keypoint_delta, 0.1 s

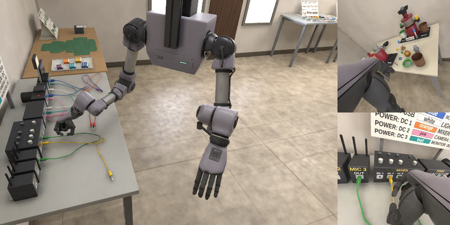R -480 814 910, -1 94 -35, -98 7 19, 6, tips 16 32 108, 22 61 109, 5 43 74, -11 40 66, -27 38 59. L 159 635 521, 0 100 0, 41 0 91, 96, tips 15 12 123, 26 -106 124, 5 -106 125, -16 -106 122, -40 -102 103. Base. Camera 897, 4 57 82, 100 -6 0

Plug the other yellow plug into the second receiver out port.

R501500501504500498495501500t500499500i500500500m500500500r500500500l500500500 L501500500500500501500501501t500500500i500500500m500500500l500500500 B484522559
